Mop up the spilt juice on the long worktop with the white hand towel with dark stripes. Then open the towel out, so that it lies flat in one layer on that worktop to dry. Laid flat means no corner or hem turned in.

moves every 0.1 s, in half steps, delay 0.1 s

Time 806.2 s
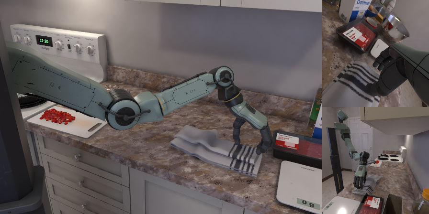C525 R578630454500600500591500458057t519518649i527593650m505594650r484593646e471586429

R500502500t500504499i500497499m500498499
R506512499500502500500t500499500i500501500
R510522500500504500500t500500501
R512526499500504500500t500499500m500501500
R512528498500504500500
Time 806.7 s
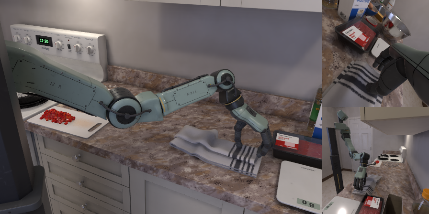C525 R580635454500600500590500456053t519520649i527592650m505592649r484593646e472584429

R512528498500504500500
R510522498500504498500
R506510499
R500504500
Rt500501501
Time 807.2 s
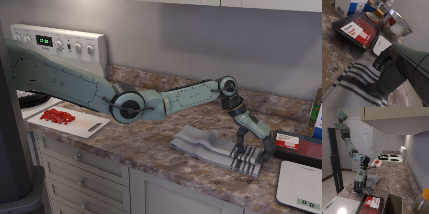C525 R582639453500600500589500454054t519519648i527592650m505592649r484593646e474581430

Rt500502501i500498500m500499501r500498500
R500502500t500505500i500495500m500496500r500495500
Rt500506500i500495500r500495500
Ri500495500m500495500r500495500
Rt500505500i500495500m500495500r500494500
